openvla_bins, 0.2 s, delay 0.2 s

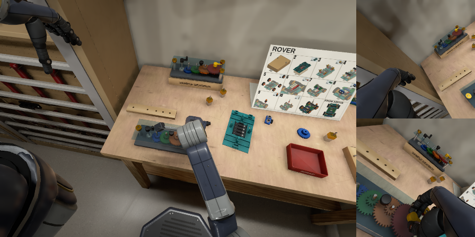R 46 68 683, 0 57 82, 21 -80 56, 11, tips 15 31 124, 24 58 126, 6 56 124, -10 40 63, -21 39 56. L -286 -161 418, 0 57 82, -21 80 -56, 96, tips 15 12 123, 21 -106 124, 4 -106 125, -13 -107 122, -28 -104 102. Base. Head 12 55. Camera 685, 0 -57 -82

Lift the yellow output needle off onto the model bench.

128 127 127 128 128 128 0 128 128 128 127 127 127 128 128 128 128 128 127 128 128 127 128 128 128 128 128 128 255 128 128 128 128 128 128 128 128 128 128 128 128 128 128 128 128 128 128 128 128
